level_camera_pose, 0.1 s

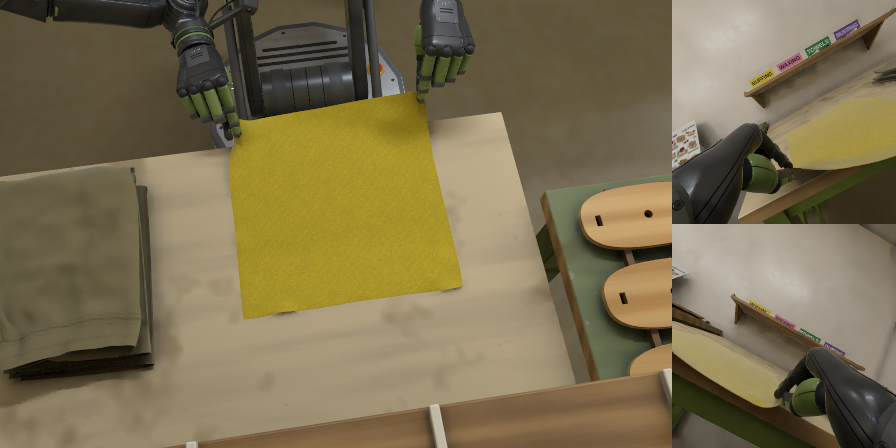R -153 908 517, 32 60 -73, 9 -79 -61, 0, tips 5 46 122, 18 44 123, 7 45 63, -10 42 56, -22 42 51. L 133 877 565, -12 82 -56, -12 55 83, 0, tips 15 -39 125, 18 -51 125, 7 -45 63, -10 -43 56, -22 -42 51. Base. Camera 931, 0 93 37, 100 0 0
R462727379532560427509421439000t500500500i500500500m500500500r500500500l500500500 L533719391488582444488555583000t500500500i500500500m500500500r500500500l500500500 B500500500

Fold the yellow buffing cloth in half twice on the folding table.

R461728380532560427509421439024t508469503i497537504m500499510r500498508l501498505 Lt501485495i502513495m500500501l501500500
